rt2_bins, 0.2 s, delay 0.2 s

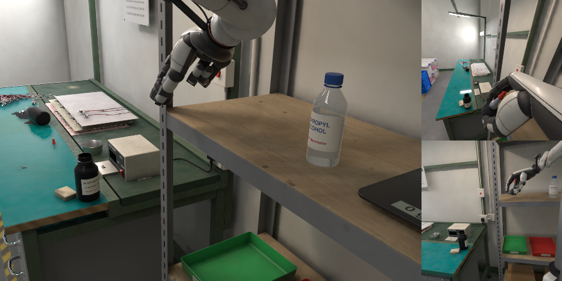R 88 593 420, -55 3 -83, -19 97 16, 37, tips 21 38 176, 34 96 178, 9 97 177, -14 61 79, -31 59 72. Camera 368 -183 625, -20 91 -36, 97 23 3

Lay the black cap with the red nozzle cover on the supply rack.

0 150 146 126 125 107 110 213 128 128 128 128 128 128 128 128 128 128 128 128 128 128 128
